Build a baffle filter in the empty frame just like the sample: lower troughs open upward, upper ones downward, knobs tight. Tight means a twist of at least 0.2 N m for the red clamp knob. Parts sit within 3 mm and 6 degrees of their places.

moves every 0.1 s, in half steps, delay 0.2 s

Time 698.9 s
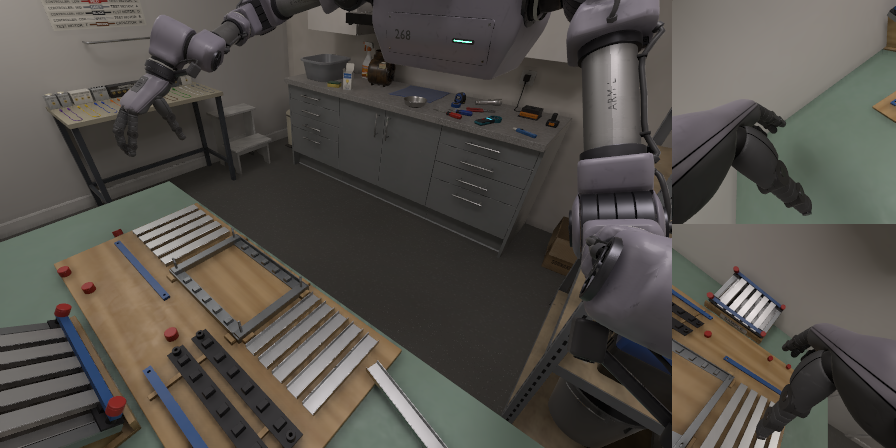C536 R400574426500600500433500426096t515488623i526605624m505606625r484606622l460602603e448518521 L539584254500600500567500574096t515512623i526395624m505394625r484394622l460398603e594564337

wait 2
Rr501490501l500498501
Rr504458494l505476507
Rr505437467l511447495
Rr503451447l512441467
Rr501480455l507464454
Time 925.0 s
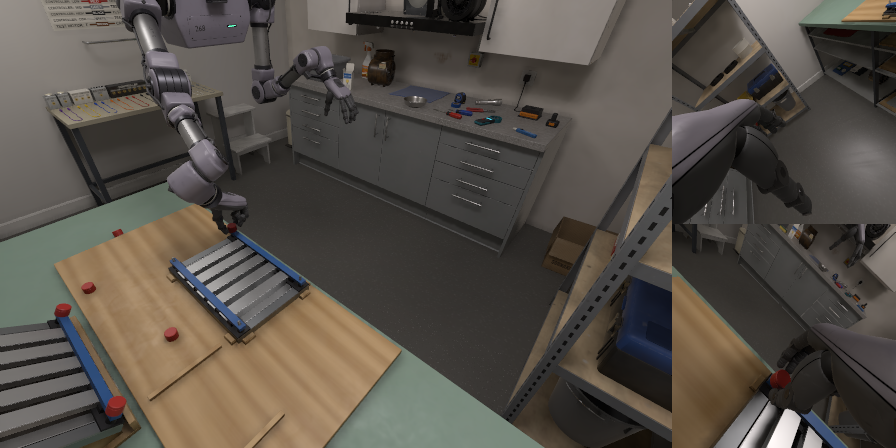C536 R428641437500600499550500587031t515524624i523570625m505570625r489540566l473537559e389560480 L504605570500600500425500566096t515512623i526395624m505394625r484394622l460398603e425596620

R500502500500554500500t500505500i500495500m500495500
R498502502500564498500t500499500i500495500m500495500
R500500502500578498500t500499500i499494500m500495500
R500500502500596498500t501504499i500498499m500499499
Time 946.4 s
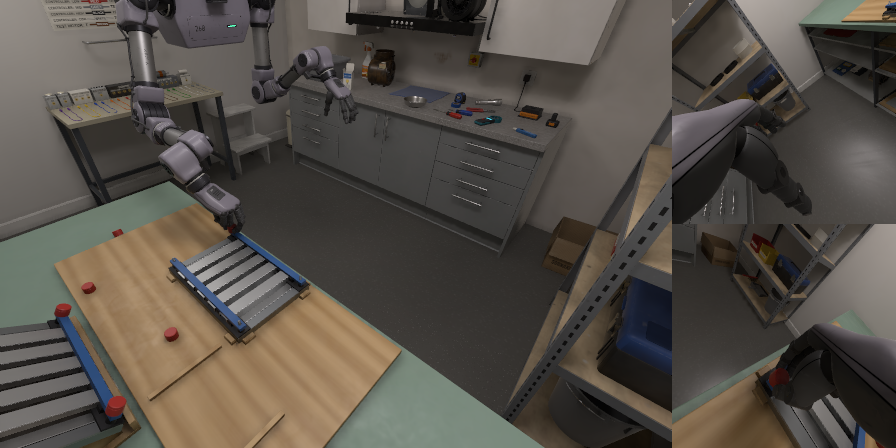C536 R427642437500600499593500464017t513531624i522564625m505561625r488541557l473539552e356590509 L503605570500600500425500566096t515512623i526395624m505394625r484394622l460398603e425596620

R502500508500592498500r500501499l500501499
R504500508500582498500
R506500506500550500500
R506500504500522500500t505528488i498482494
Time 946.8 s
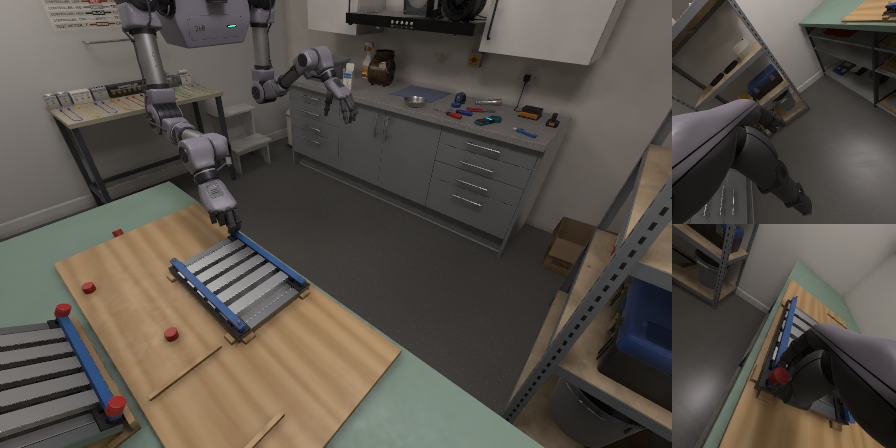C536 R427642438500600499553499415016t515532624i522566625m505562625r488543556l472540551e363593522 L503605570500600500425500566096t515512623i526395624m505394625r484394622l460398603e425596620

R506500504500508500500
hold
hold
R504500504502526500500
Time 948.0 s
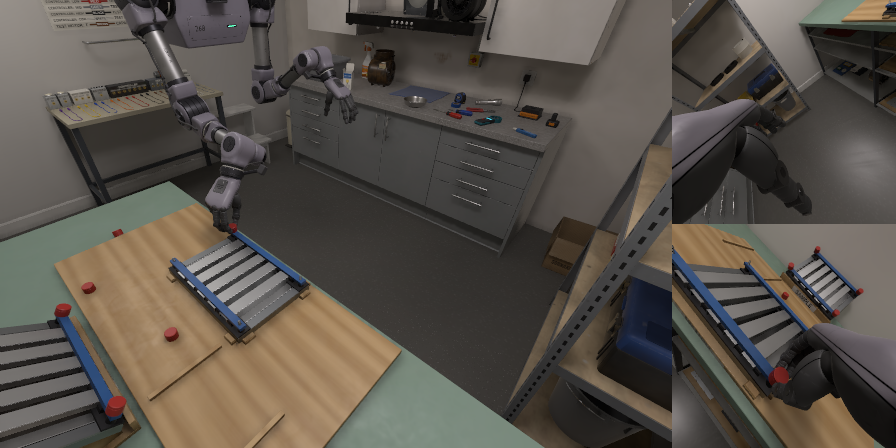C536 R427642438501600499453499412016t514532624i522566625m505561625r488543556l472540550e385588522 L504605570500600500425500566096t515512623i526395624m505394625r484394622l460398603e425596620

hold
hold
R506500500502508500500
R508498498502518500500
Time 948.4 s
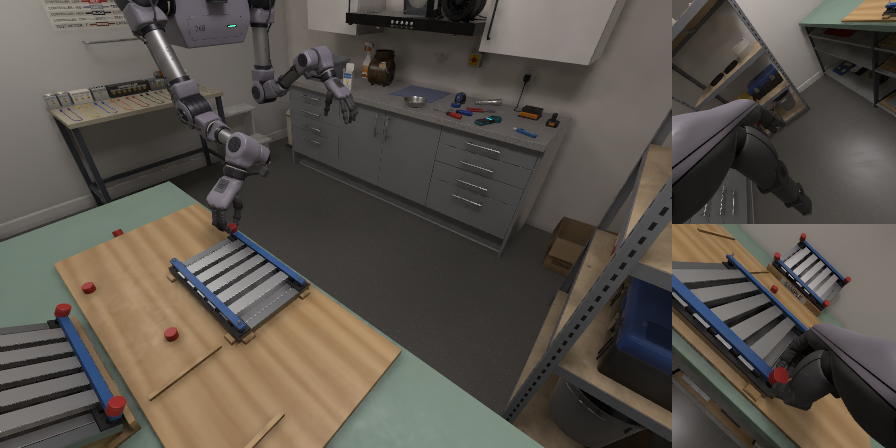C536 R427642438501600499449499414016t515532624i522566625m505561625r488543556l472540550e386588522 L503605570500600500425500566096t515512623i526395624m505394625r484394622l460398603e425596620

R508498498500530500500
R508500500500544500500
R508500500500566498500
R506500498500578498500
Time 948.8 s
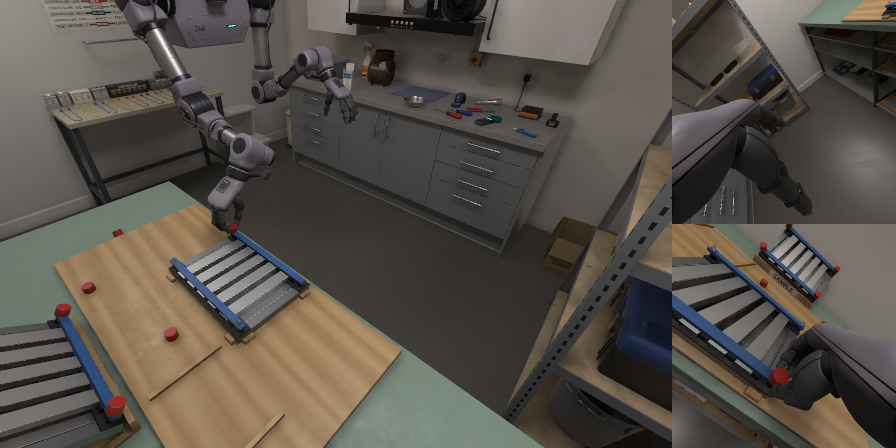C536 R428642438500600499435499424016t514532624i522565625m505562625r488543556l472540550e389585519 L503605570500600500425500566096t515512623i526395624m505394625r484394622l460398603e425596620

R506498500502556500500
R504498500502526500500
hold
hold
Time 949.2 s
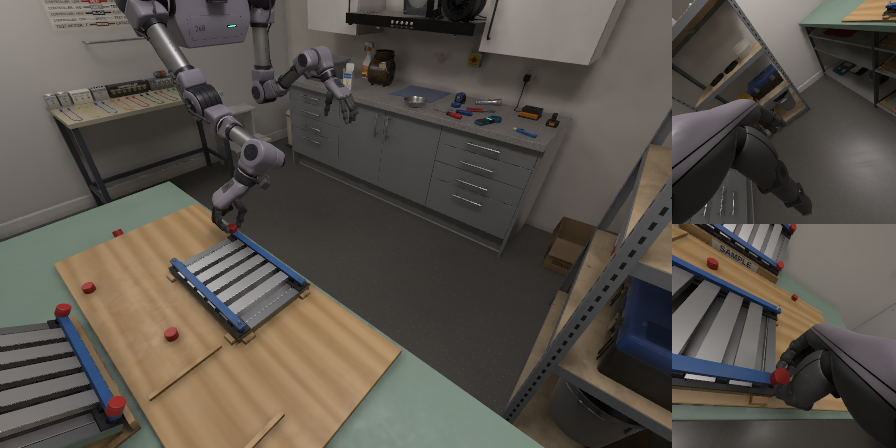C536 R428642438500600499409500458017t512532623i522565625m505563626r488543556l472540550e399576510 L503605570500600500425500566096t515512623i526395624m505394625r484394622l460398603e425596620

Rt509527489m500484492
hold
R504500502500506500500
R504500502500528500500
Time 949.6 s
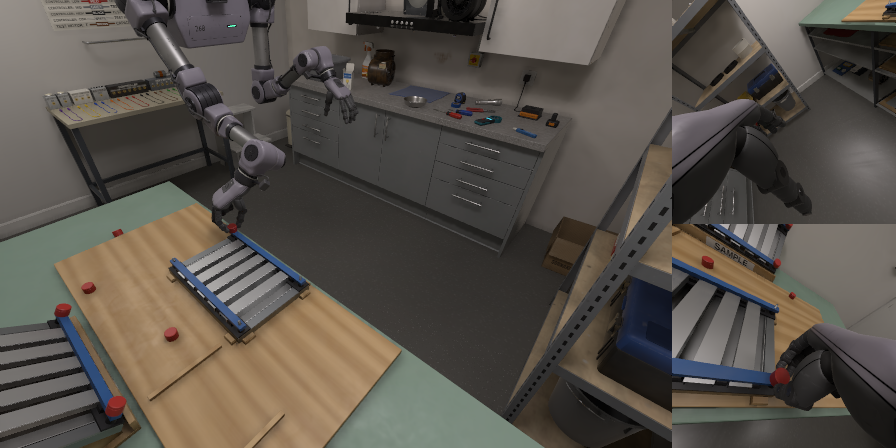C536 R428642438500600499409500459017t513532624i522565625m505563625r488543556l472540550e400575509 L503605570500600500425500566096t515512623i526395624m505394625r484394622l460398603e425596620

R504500500502550498500
R504498500502546498500
R504498502502528500500t510528489
R504498502500514500500
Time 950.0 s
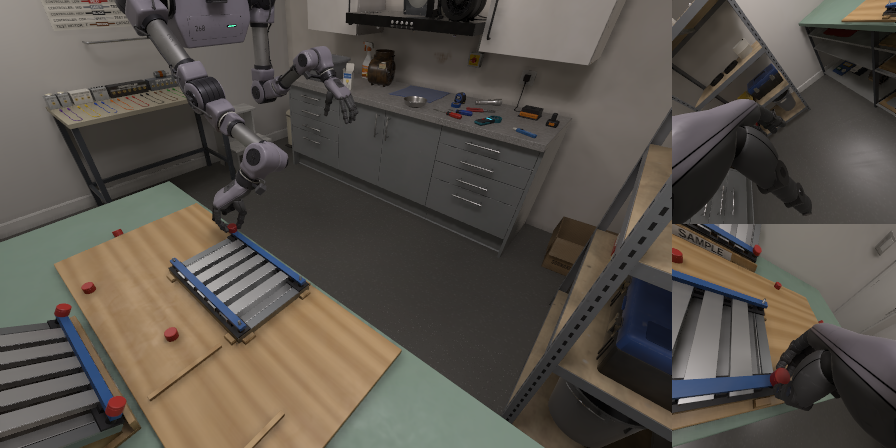C536 R428642438500600499401500484017t512532624i522565625m505563625r488543556l472540550e405567502 L503605570500600500425500566096t515512623i526395624m505394625r484394622l460398603e425596620

R504498502
hold
hold
R504498500502498498500t508522492i499486496m500488495
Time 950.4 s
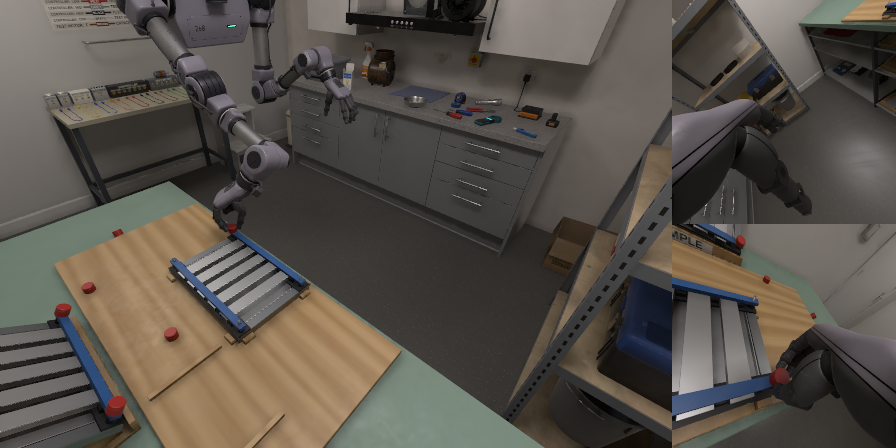C536 R428642438500600499401500490017t513532624i522565625m505562625r488543556l472540550e407564500 L503605570500600500425500566096t515512623i526395624m505394625r484394622l460398603e425596620

R502498498502496498500t503508498i500495499m500496499
R502498498500496500500t500499500i500500499m500501500
R502500498500492500500i500501500
R502500500500486500500t501500500i500501500m500500499
R502500500500474500500t501499500i500501500m500500499
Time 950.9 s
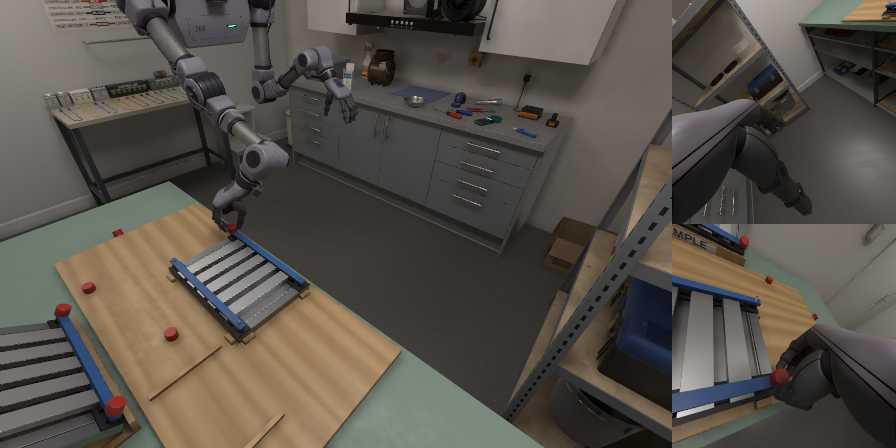C536 R428642437500600499401500486020t512530624i522566625m505565626r488543556l472540550e406566501 L503605570500600500425500566096t515512623i526395624m505394625r484394622l460398603e425596620

R502500500500440500500t500497500i500502500m500502500
R502500500500408500500t501493500i501506500m500505500r500499503l500499502
R500502502498394500500t501494500i500504500m500504500r500498506l501498505
R500500502498390500500t502497500r500497507l501498506
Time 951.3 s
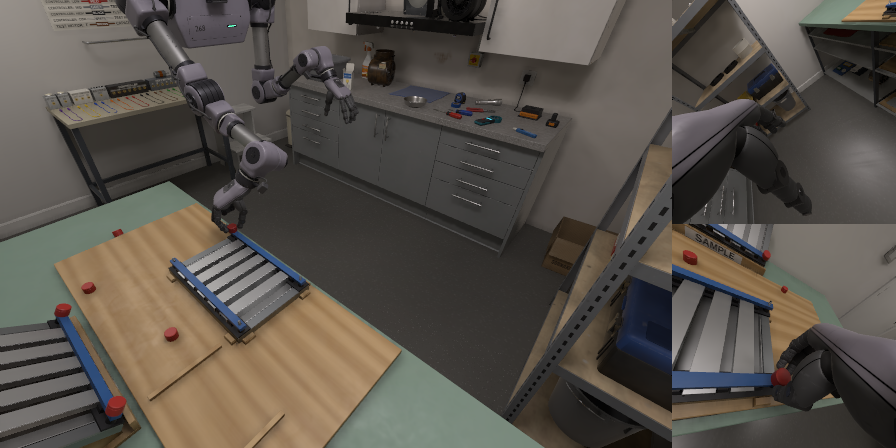C536 R429642437500600500411500454025t513528624i522569625m505568625r488543556l472540551e397579512 L504605570500600500425500566096t515512623i526395624m505394625r484394622l460398603e425596620

R498500502498388500500i500498500r500499506l500499505
R496500502498388500500m500499500r500500504l500499504
R496500500498388500500
R498500500498392500500
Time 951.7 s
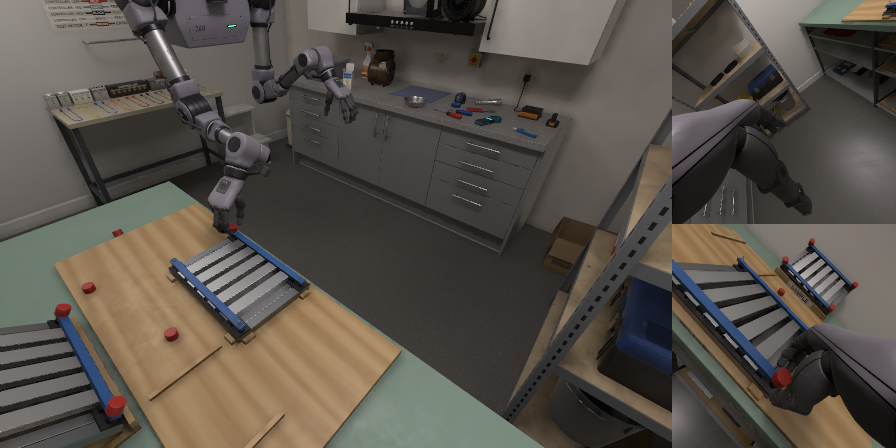C536 R429642438500600500474500404032t515524624i523571625m505571625r489540564l473538557e379590524 L504605570500600500425500566096t515512623i526395624m505394625r484394622l460398603e425596621

R500500500500424498500r500500501
R500500500500460498500
R502500500500482498500
hold
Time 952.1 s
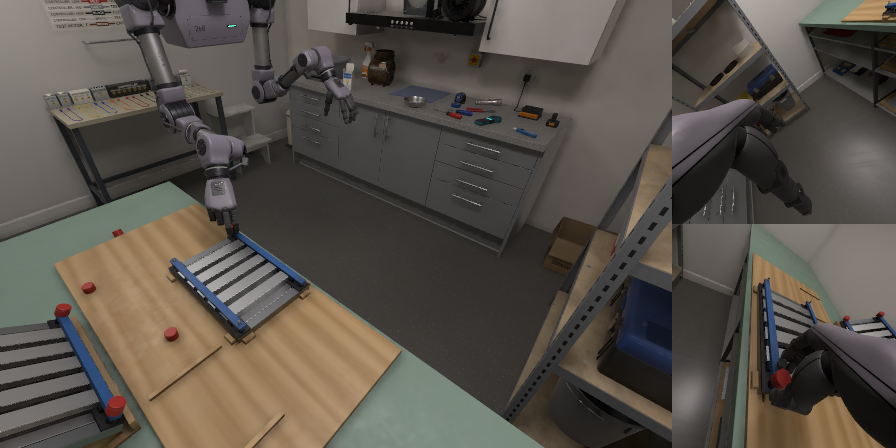C536 R428641438500600499538500408031t515524624i523570625m505570625r489540566l473537559e367593524 L503605570500600500425500566096t515512623i526395624m505394625r484394622l460398603e425596621

hold
hold
R498500498500506500500t500503500i500496500m500496500
R496500498500518500500t500504500i500495500m500495500
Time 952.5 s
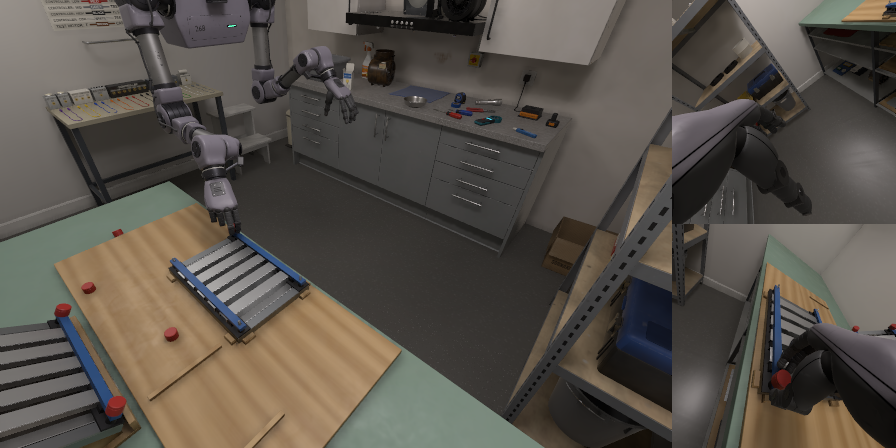C536 R428641438500600499543499410031t515524624i523570625m505570625r489540566l473537559e367593524 L504605570500600500425500566096t515512623i526395624m505394625r484394622l460398603e425596620

R498500500502556500500t500504500i499495500m500495500
R500502502502588500500t500504500i499494500m500495500
R504500502498580500500t500503500i500499500m500495500
R500500502498556502500t500503500m500499499
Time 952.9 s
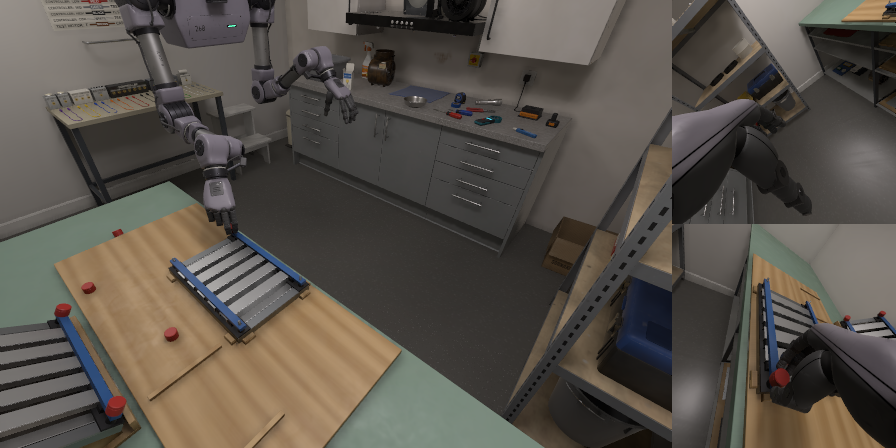C536 R428642438501600500515500401023t515528624i522566626m505565626r489540566l473537559e374592525 L503605570500600500425500566096t515512623i526395624m505394625r484394622l460398603e425596620

R498502502500530502500t500504499i500495499m500496498
Rt501515496i499488497m500490496r500500498l500501499
Rt503523491i499483495m500485494r500500497l500500497
R500500502500500500500t504527489i499483494m500485493r500500497
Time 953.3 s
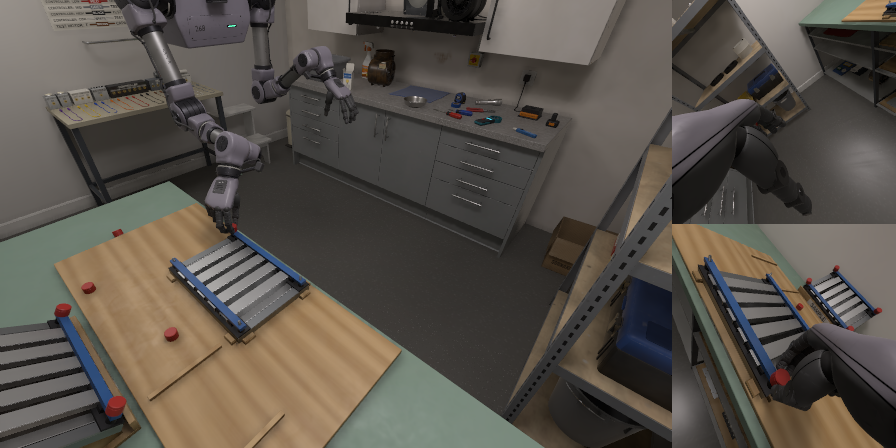C536 R428641438500600499480500402020t515530624i522565626m505565626r489540566l473537559e379590524 L504605570500600500425500566096t515512623i526395624m505394625r484394622l460398603e425596620

R500500502500504500500t504528488i499482493m500485493r500500497l500500498
R500500502500528500500r500500497l500500498
R500500502500548500500r500500497l500500498
R500500502500540500500t505527489r500500497l500500498
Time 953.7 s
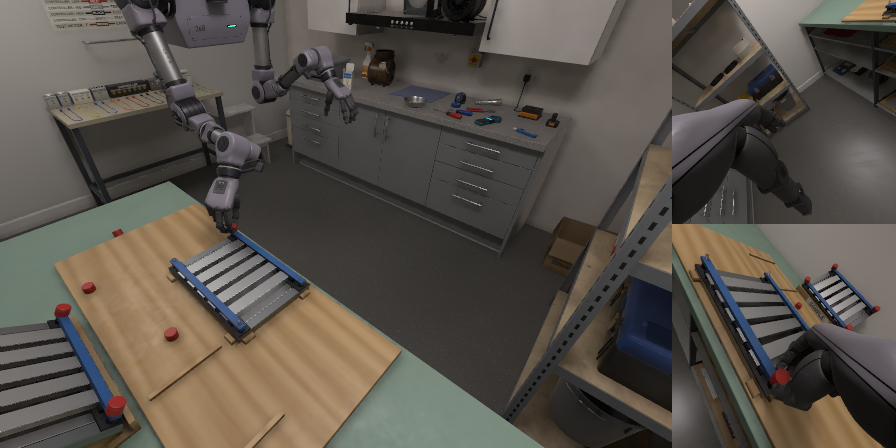C536 R428642438500600499479499402017t515532624i522563626m505563625r489540562l473537556e380590524 L504605570500600500425500566096t515512623i526395624m505394625r484394622l460398603e425596620

R498500504502520500500
R498500504502508500500t509528489i499484494r500501497l500501498
hold
hold
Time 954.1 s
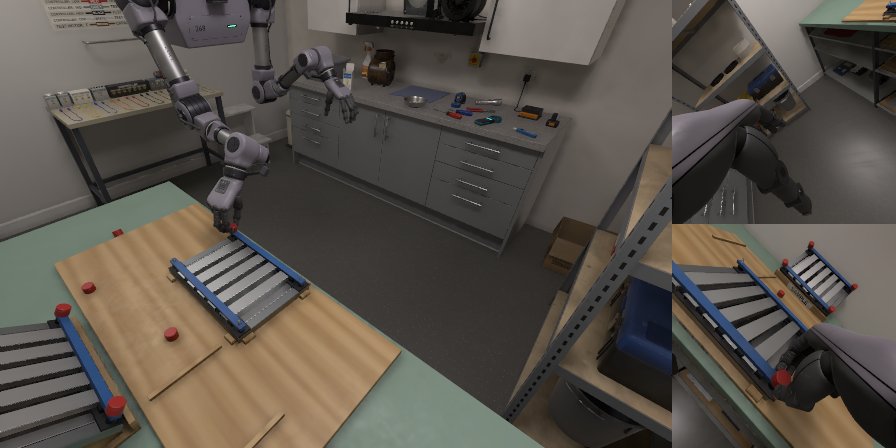C536 R428642437501600499454500411017t511531623i522562625m505564625r489540558l473538554e385588522 L504605570500600500425500566096t515512623i526395624m505394625r484394622l460398603e425596620

R500500502500500500500t510528489r500501499l500501499
hold
R498500502
Rt511528488r500501500l500501499
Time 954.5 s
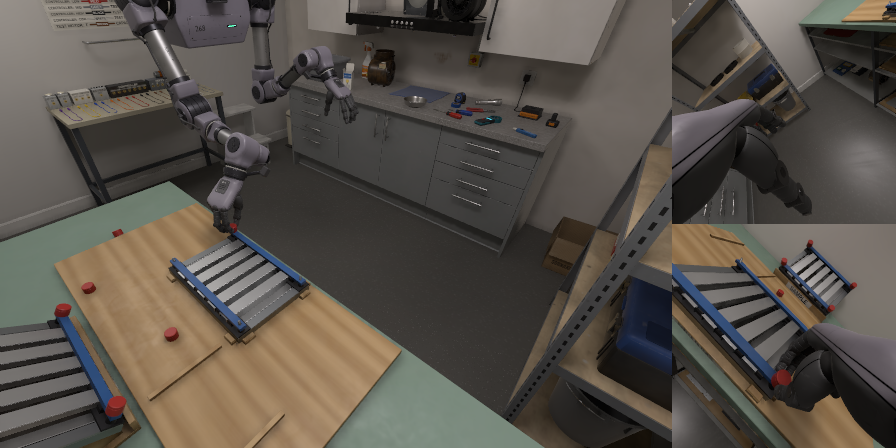C536 R428642437501600499455499411017t511531623i522562625m505564625r488542556l472539552e385588522 L504605570500600500425500566096t515512623i526395624m505394625r484394622l460398603e425596620

R500500500500500500500
hold
hold
hold
R500500502t511527490i499485495
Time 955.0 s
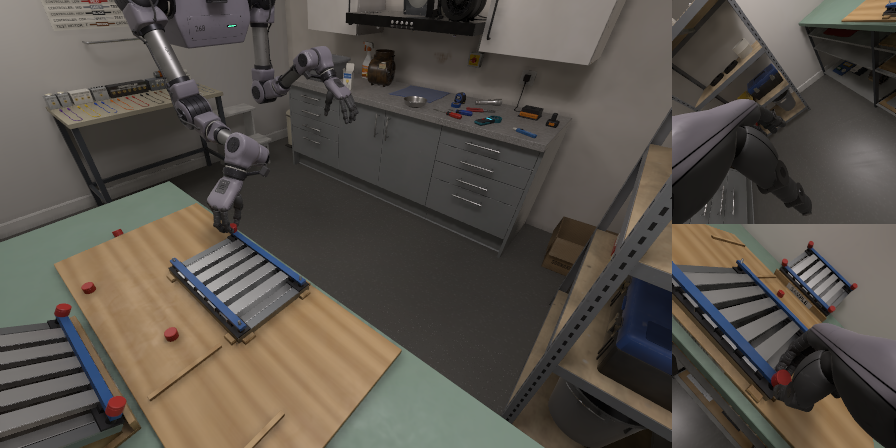C536 R428642437501600499455499411017t512531623i522562625m505564625r488543556l472540551e385588522 L504605570500600500425500566096t515512623i526395624m505394625r484394622l460398603e425596620

R498500502502500500500t505514496i499493498m500493497
R498500504502496502500t499500500i500499500m500499500
R498500504502492502500i500501500m500501500
R498500504500490500500t501499500
R498500504500486500500i500500499m500500499
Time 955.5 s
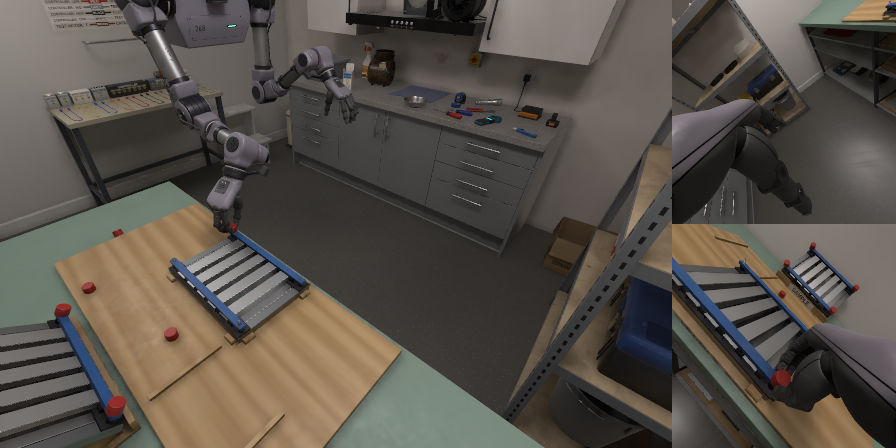C536 R428641438500600499459500409020t511530624i522564626m505566626r488543556l472540551e384588522 L504605570500600500425500566096t515512623i526395624m505394625r484394622l460398603e425596620

R498496502500484500500t501498499i500500499m500501499
R498478502500490500500t500495500i500504500m500504500r500500501l500500501
R492462502t501492501i501508500m500508500r500498505l500499504
R460468504498504494500t502491501i501510500m500508500r500499505l501498505
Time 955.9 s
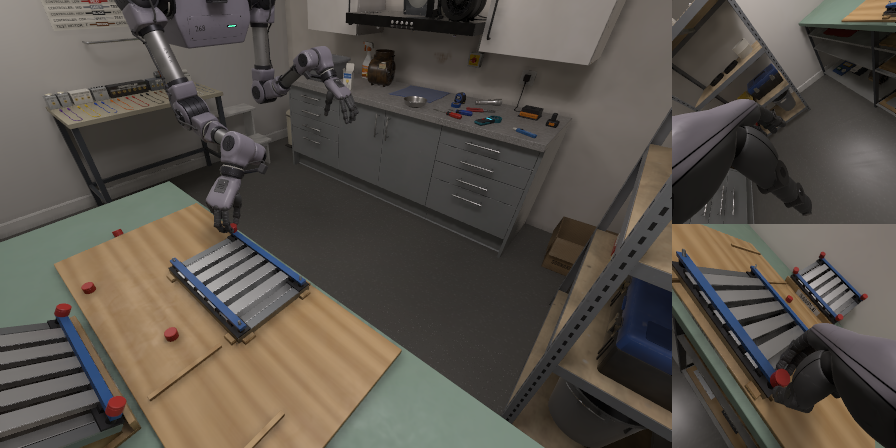C536 R428641438500600499467500406023t512528623i522566625m505567625r488543556l472540551e382589523 L504605570500600500425500566096t515512623i526395624m505394625r484394622l460398603e425596620

R424486509494510490500i501506500m500504500r500499505l501498506
R400500513492512488500t502497500i500502500r500499505
R396502513492512486500i500499500l500500503
R392500513492512484500r500499503
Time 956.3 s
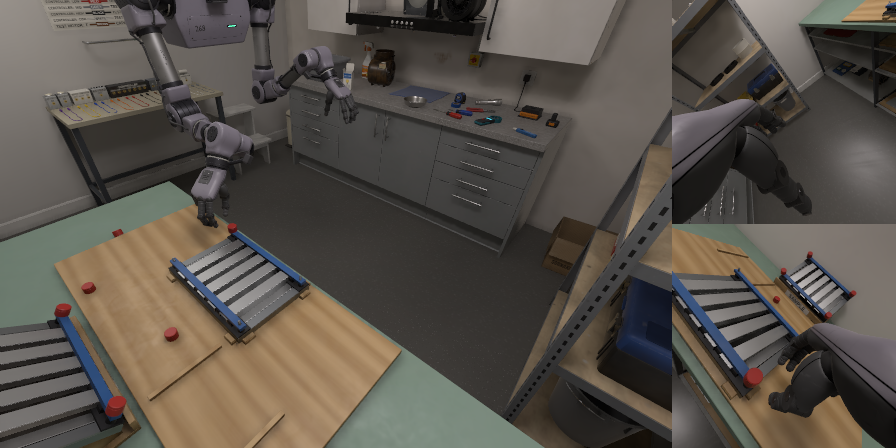C536 R414635440507600495462498407041t514519624i523576625m505575625r489541563l473538558e369594528 L503605570500600500425500566096t515512623i526395624m505394625r484394622l460398603e425596621

R390500513492512484500l500500501
R392502513492512486500
R394502513492512486500
R394502513492512484500
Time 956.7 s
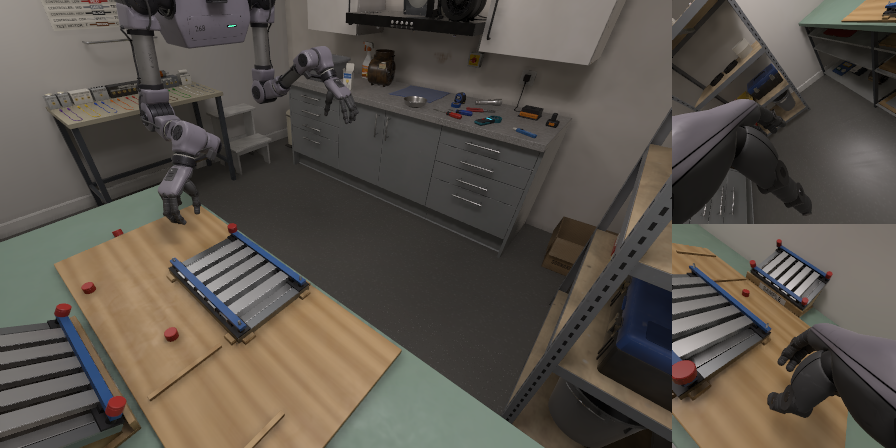C536 R391635442517598488454497411041t515519624i523575625m505575626r489540566l473538559e341595533 L504605570500600500425500566096t515512623i526395624m505394625r484394622l460398603e425596621

R392500513490512484500
R392500513490512486500
R394502513492512486500
R394502511492512484500
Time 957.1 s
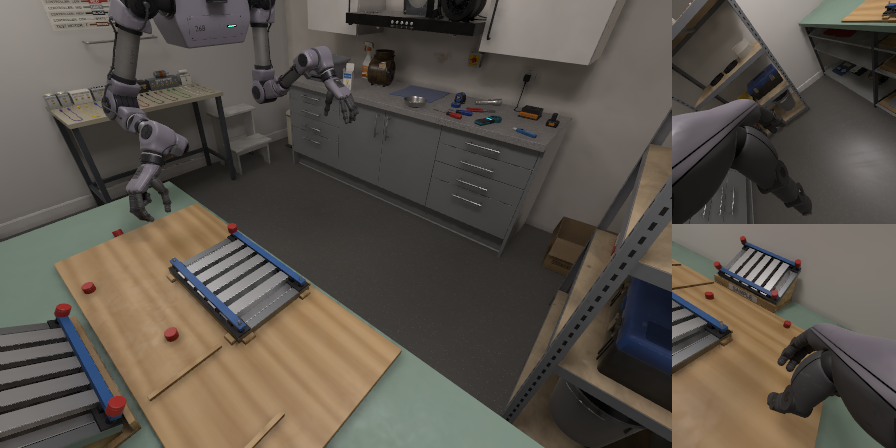C536 R371635444526594480447497416041t515519624i523575625m505575626r489540566l473538559e318588534 L503605570500600500425500566096t515512623i526395624m505394625r484394622l460398603e425596621

R394502511492512484500
R392502513492512484500
R398506513492512486500
R424524511494508490500
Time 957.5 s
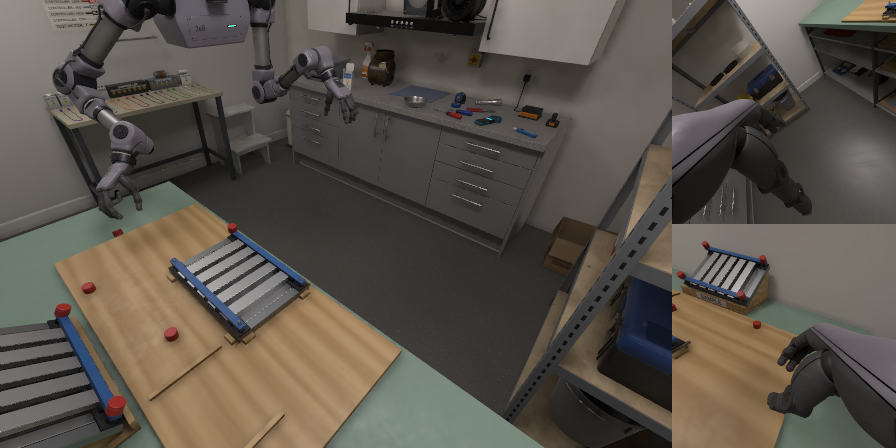C536 R345636447535589470438499421041t515519624i523575625m505575626r489540566l473538559e286561528 L504605570500600500425500566096t515512623i526395624m505394625r484394622l460398603e425596621

R452544506496506492500
R478550504
R494544502
R500528500
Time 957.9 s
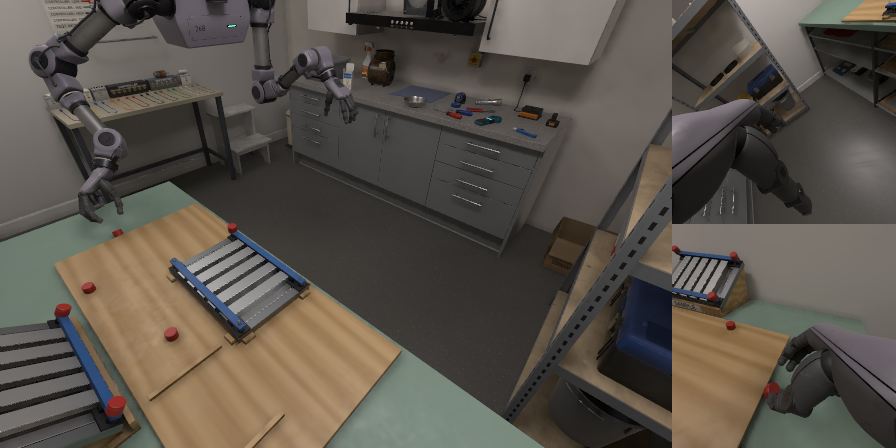C536 R333643449539585466435500424041t515519624i523575625m505575626r489540566l473538559e283557530 L504605570500600500425500566096t515512623i526395624m505394625r484394622l460398603e425596620

R500512500
hold
hold
hold
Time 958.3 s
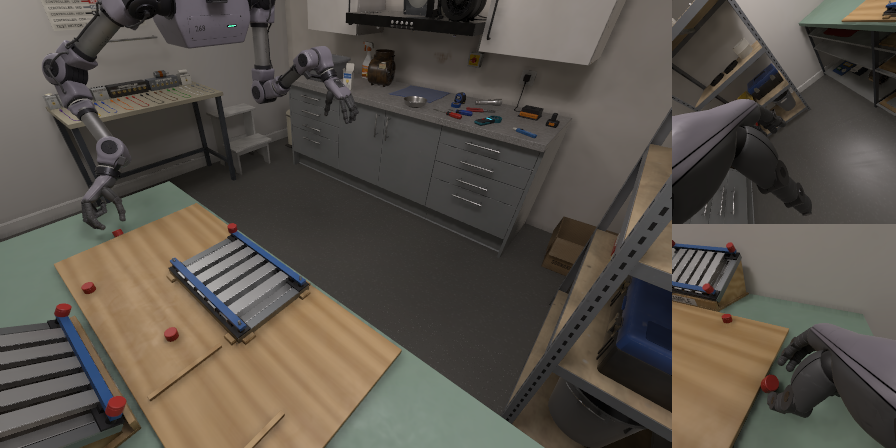C536 R333647449539586466435500424041t515519624i523575625m505575626r489540566l473538559e285561532 L503605570500600500425500566096t515512623i526395624m505394625r484394622l460398603e425596620

R508514492
R516530484502498500500
R518530486
R510522490
R504512494500500502500
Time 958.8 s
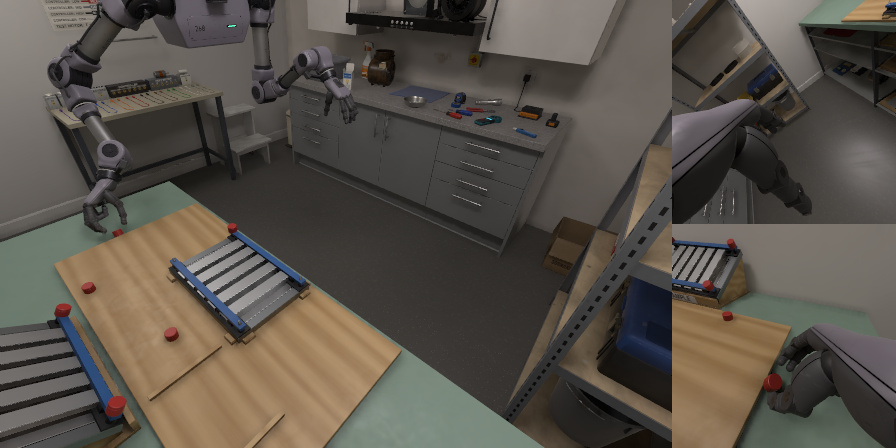C536 R336651447539586467435500424041t515519624i523575625m505575626r489540566l473538559e290567533 L504605570500600500425500566096t515512623i526395624m505394625r484394622l460398603e425596620

R502504498
hold
hold
Rt500503500i500496500m500496500
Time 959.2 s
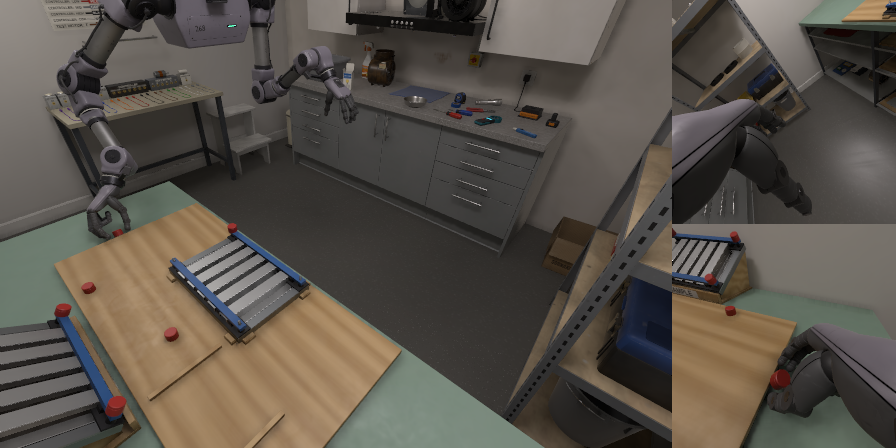C536 R336653446539586467435500424041t515519624i523575625m505575626r489540566l473538559e292569533 L503605570500600500425500566096t515512623i526395624m505394625r484394622l460398603e425596620

Rt500505500i500495500m500494500
Ri500495500
Rt500504500i500495500m500494500
Rt500504500i500495500m500494500
Rt500504500i500495500m500494500
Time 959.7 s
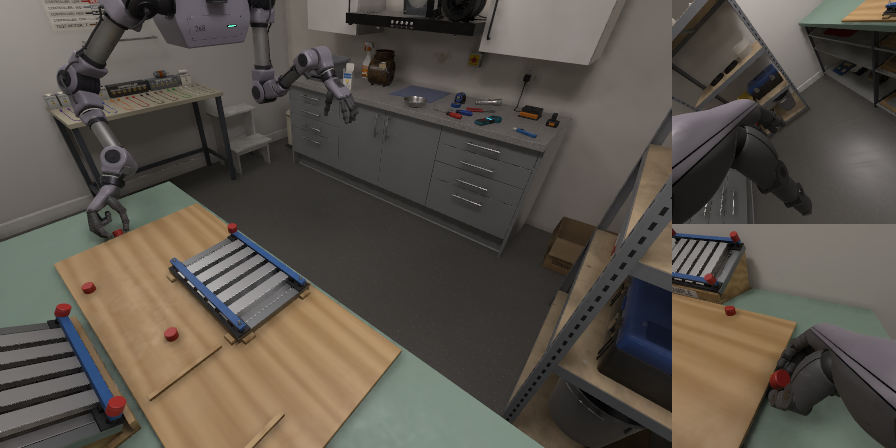C536 R336653446539586467435500424032t515523624i523570625m505570626r489540566l473538559e292569533 L504605570500600500425500566096t515512623i526395624m505394625r484394622l460398603e425596620

Rt500504500i500495500m500494500
Rt500504500i500495500m500494500
Rt500499500m500500499
Rt500506499i500498499m500497498
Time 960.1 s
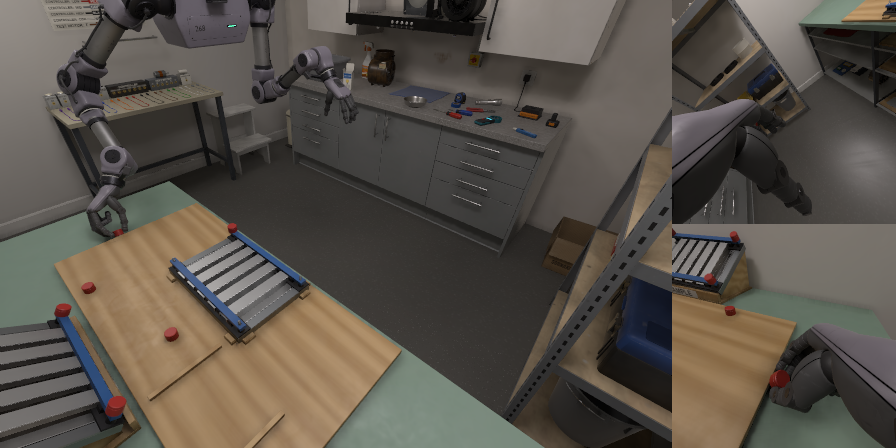C536 R336653446539586467435500424022t515526625i522564626m505562626r489540566l473538559e292569533 L504605570500600500425500566096t515512623i526395624m505394625r484394622l460398603e425596620

R502490502t501512497i500496498m500495497r500500497l500500498
R500468500t501515496i500496498m500494498
R498446498t501511497m500495498r500500497l500500497
R498428498t501509498r500500497
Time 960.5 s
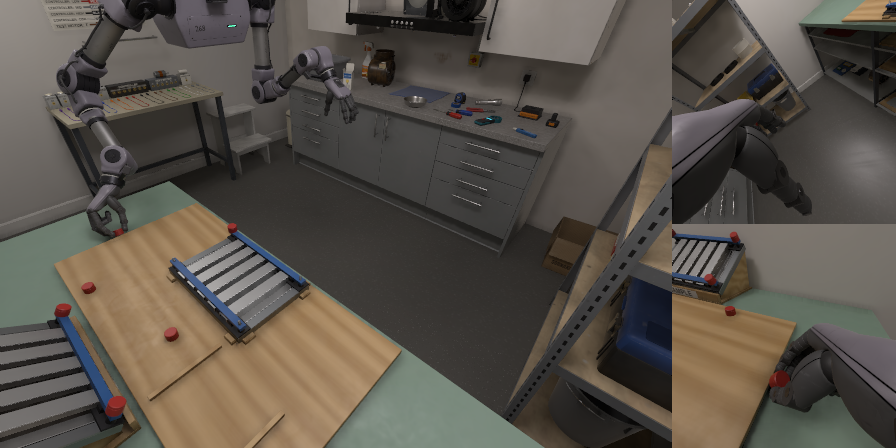C536 R337652446539586467435500424020t515527624i522563625m505562625r489540564l473538558e289566532 L504605570500600500425500566096t515512623i526395624m505394625r484394622l460398603e425596620

R500430500t501510498i500494499m500494498l500500498
R502438500t501511497m500493497r500500497l500500498
R502462500t501513496i499493498r500501497l500500498
R502484500t501514496m500493497l500501498
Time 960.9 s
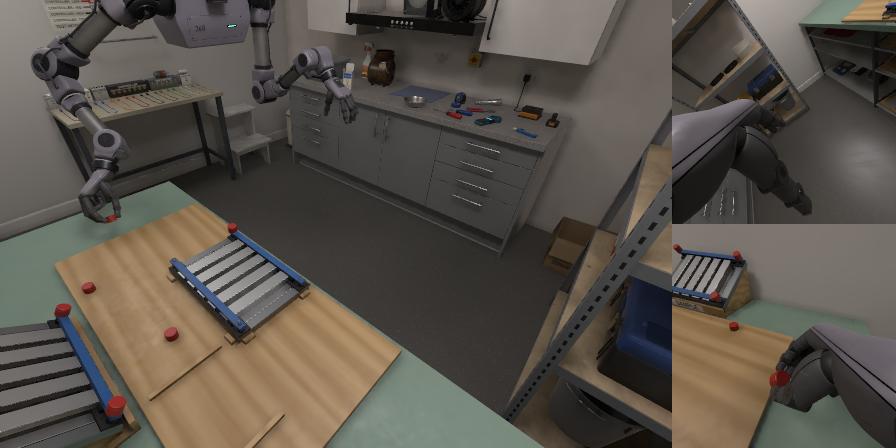C536 R336639446539586467435500424020t515528624i522563625m505562625r489540561l473538556e282554525 L503605570500600500425500566096t515512623i526395624m505394625r484394622l460398603e425596621

Rr500501498l500501498
Rr500501498l500501498
hold
B504500496
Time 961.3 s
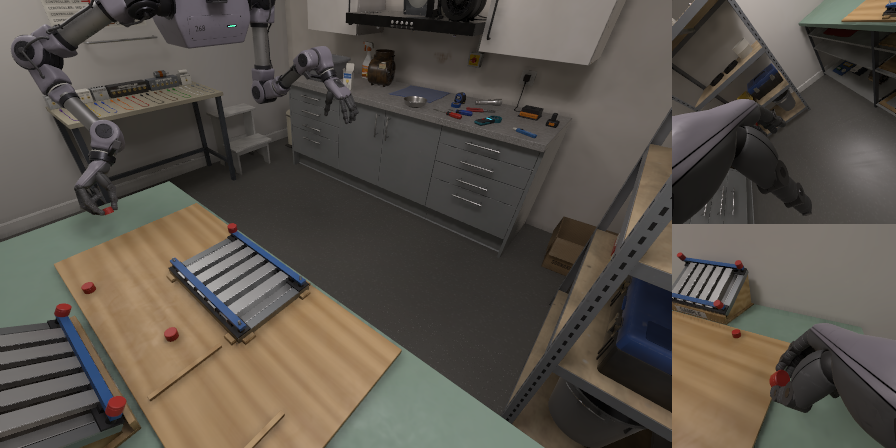C536 R337634446539586467435500424019t515528624i522563625m505562625r488542557l473539552e280547519 L504605570500600500425500566096t515512623i526395624m505394625r484394622l460398603e425596620

Rr500501499l500501499 B515498485
B530495470
B544493456
B553492448
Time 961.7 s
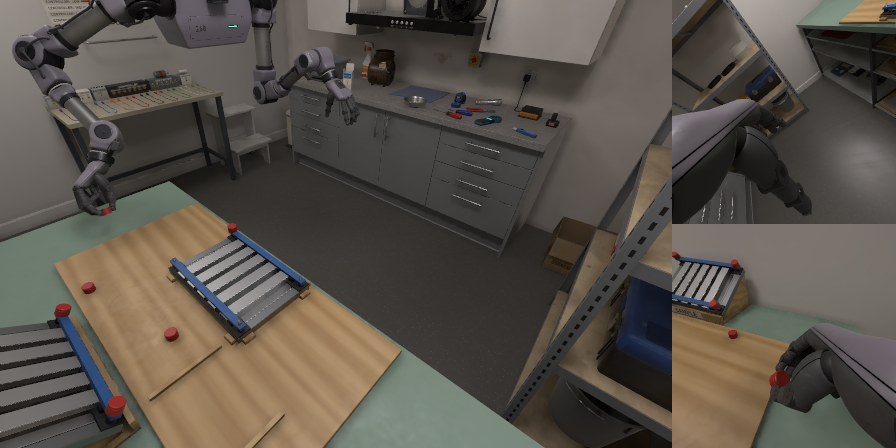C536 R335634445538586466433500426019t515528624i522563625m505562625r488542556l472539551e280548520 L505606564500600500427500569096t515512623i526395624m505394625r484394622l460398603e427596618

B554492446
B551492448
B543493456
B530495470
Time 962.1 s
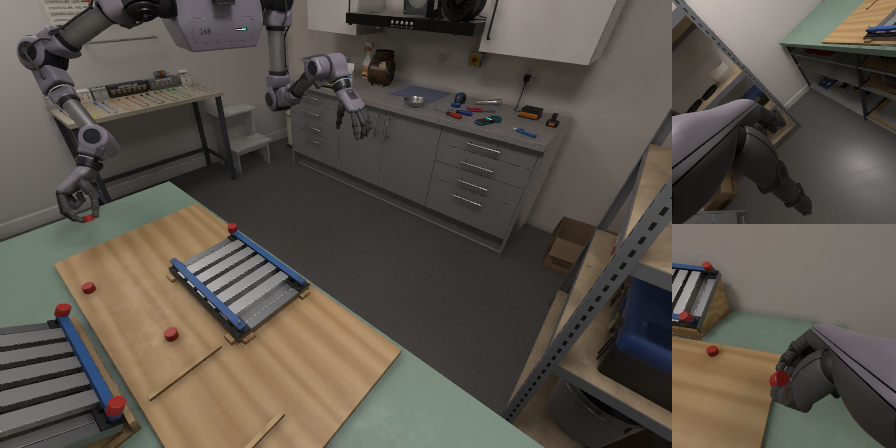C536 R326634434531586460421500438019t515528624i522563625m505562625r488543556l472540551e285547518 L515605522500600500440500580096t515512623i526395624m505394625r484394622l460398603e448596588

B513498487
hold
hold
hold
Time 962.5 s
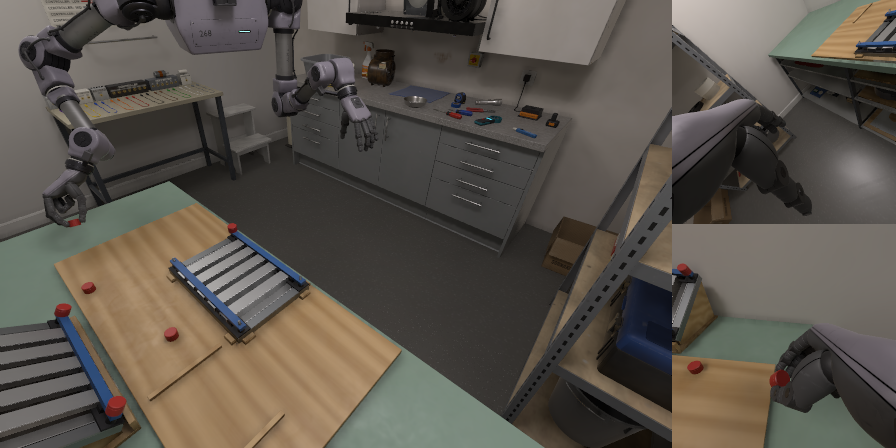C536 R322634431529586458418500443019t515528624i522563625m505562625r488543556l472540551e286547517 L516605508500600500445500584096t515512623i526395624m505394625r484394622l460398603e453596577

hold
hold
hold
R518500492500486504500
R538500484500472510500
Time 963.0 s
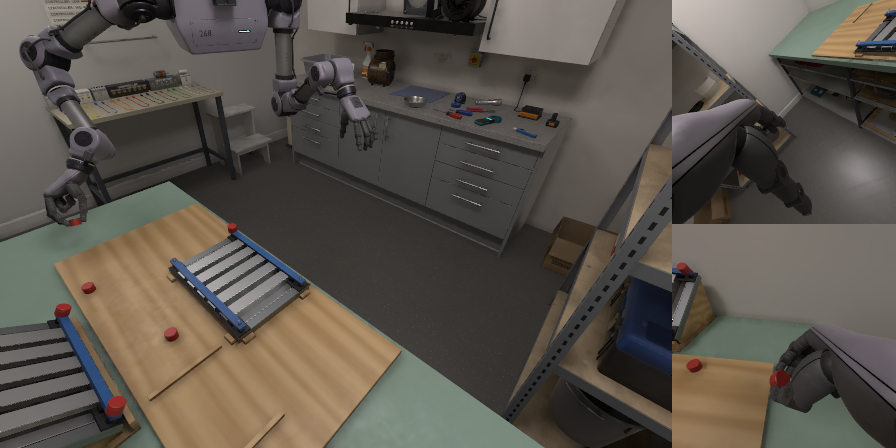C536 R322634432529586458418500443019t515528624i522563625m505562625r488543556l472540551e286548518 L516605509500600500445500583096t515512623i526395624m505394625r484394622l460398603e452596578

R546500482498466512500
R546498482498464510500
R544498482500464510500
R544498480500466510500
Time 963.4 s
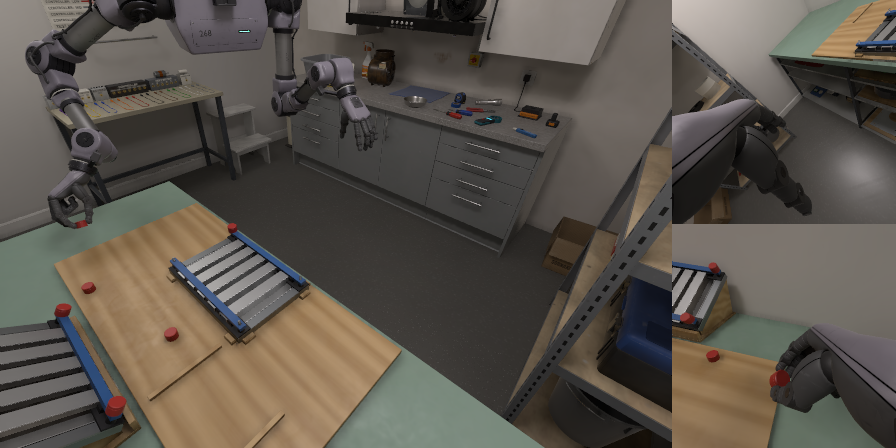C536 R329634429530588463429495430019t515528624i522563625m505562625r488543556l472540551e288552519 L516605509500600500445500583096t515512623i526395624m505394625r484394622l460398603e452596578

R544500482498466510500
R544500482498466510500
R544498482498466510500
R546498482500466510500
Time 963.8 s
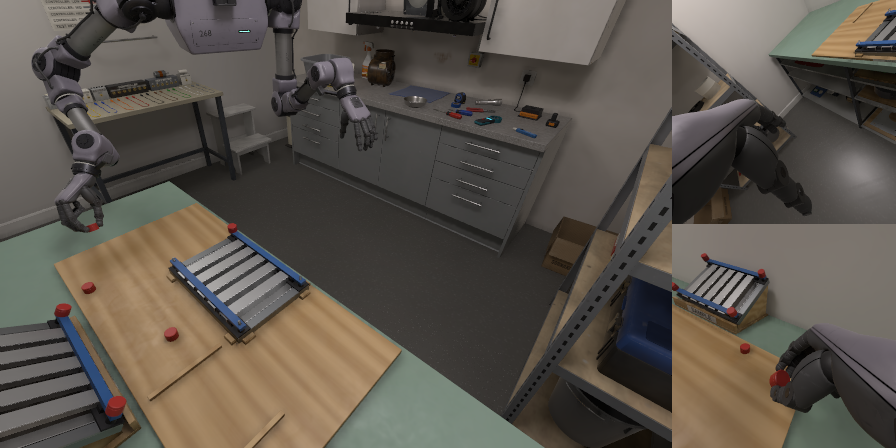C536 R339634425532590471450490414019t515528624i522563625m505562625r488543556l472540551e291556518 L516605509500600500445500583096t515512623i526395624m505394625r484394622l460398603e452596578

R546500482500466512500
R546498480498464512500
R546498482500464510500
R542500482500466510500
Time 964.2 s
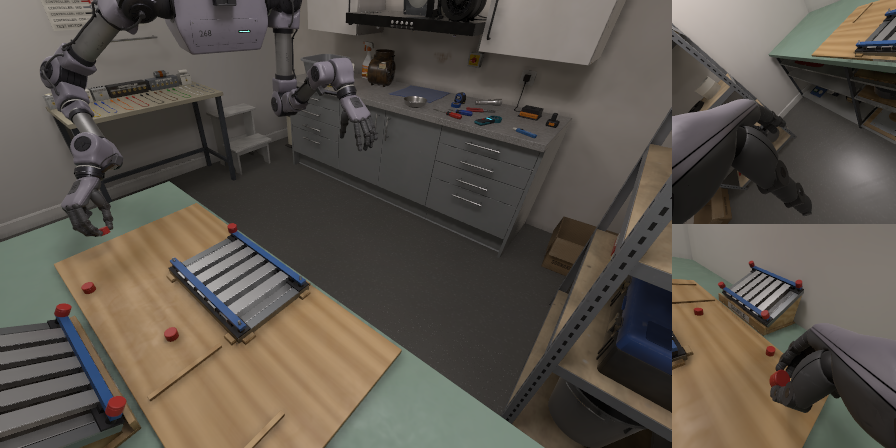C536 R350634421531593479478486403019t515528624i522563625m505562625r488543556l472540551e296563516 L516605509500600500445500583096t515512623i526395624m505394625r484394622l460398603e452596578

R544500482498466512500
R546500482498466512500
R546498482500466512500
R544498480500466512500
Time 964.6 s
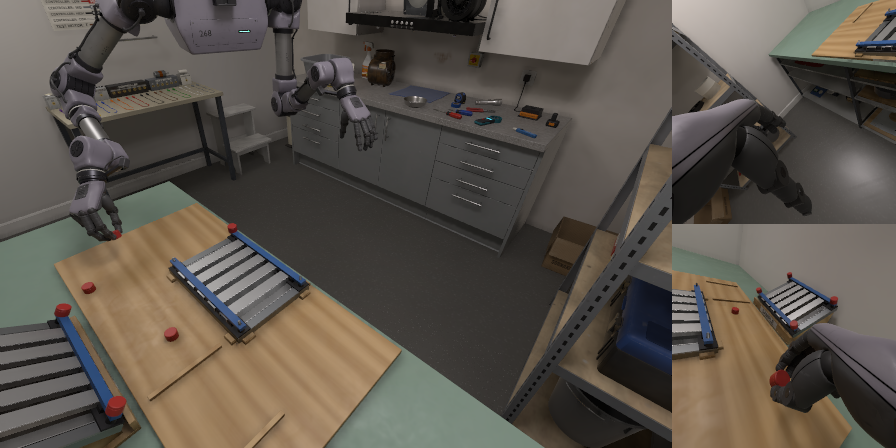C536 R359634417527595486505484401019t515528624i522562625m505562625r488543556l472540551e302570513 L516605509500600500445500583096t515512623i526395624m505394625r484394622l460398603e452596578

R546498482498466512500
R546498482498464512500
R546498482500466512500
R544500482500466512500
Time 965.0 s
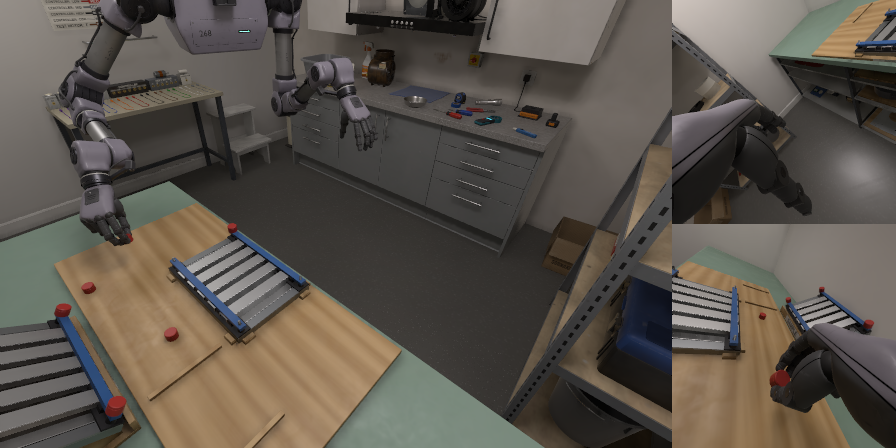C536 R368634414523597492528485405019t515528624i522562625m505562625r488543556l472540551e307574509 L516605509500600500445500583096t515512623i526395624m505394625r484394622l460398603e452596578

R544500482500466510500
R544498482500466510500
R546498482498464512500
R546500482498464512500
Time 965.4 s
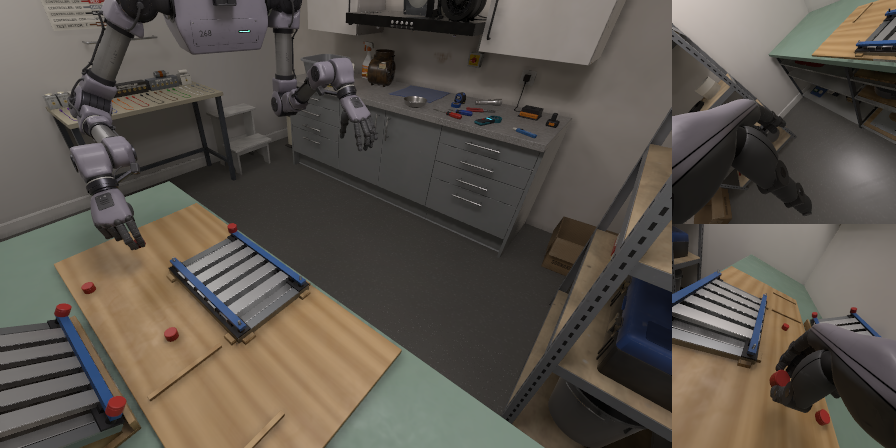C536 R378634410516599496553488416019t515528624i522562625m505562625r488543556l472540551e316579502 L516605509500600500445500583096t515512623i526395624m505394625r484394622l460398603e452596578

R546500484500466512500
R546498482500466510500
R546498482500466510500
R544500484500468510500
